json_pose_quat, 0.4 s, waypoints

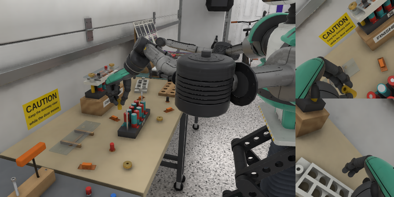R 640 -438 913, 0 0 -100, 98 21 0, 78, tips 15 0 125, 24 93 126, 6 93 125, -10 40 66, -21 39 59. L 566 87 984, 1 0 -100, -100 8 -1, 5, tips 15 -38 124, 24 -59 126, 6 -57 125, -10 -41 58, -21 -40 53. Base. Camera 278 766 1298, 24 -89 -38, -96 -27 0
{"right": {"position": [0.640, -0.438, 0.913], "rotation": [0.001, 0.629, 0.777, -0.002], "gripper": 0.078, "thumb": [0.015, 0.000, 0.125], "index": [0.024, 0.093, 0.126], "middle": [0.006, 0.093, 0.125], "ring": [-0.010, 0.040, 0.066], "little": [-0.021, 0.039, 0.059]}, "left": {"position": [0.566, 0.087, 0.984], "rotation": [0.003, -0.679, 0.734, -0.005], "gripper": 0.005, "thumb": [0.015, -0.038, 0.124], "index": [0.024, -0.059, 0.126], "middle": [0.006, -0.057, 0.125], "ring": [-0.010, -0.041, 0.058], "little": [-0.021, -0.040, 0.053]}, "base": [0.000, 0.000, 0.000]}

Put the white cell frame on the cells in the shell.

{"right": {"position": [0.641, -0.439, 0.913], "index": [0.024, 0.094, 0.126], "middle": [0.006, 0.094, 0.125], "little": [-0.021, 0.040, 0.060]}, "left": {"position": [0.538, 0.095, 0.996], "rotation": [0.001, -0.706, 0.708, 0.001], "gripper": 0.000, "thumb": [0.016, -0.049, 0.121], "index": [0.022, -0.052, 0.123], "middle": [0.006, -0.052, 0.123], "ring": [-0.011, -0.042, 0.056], "little": [-0.022, -0.042, 0.051]}}
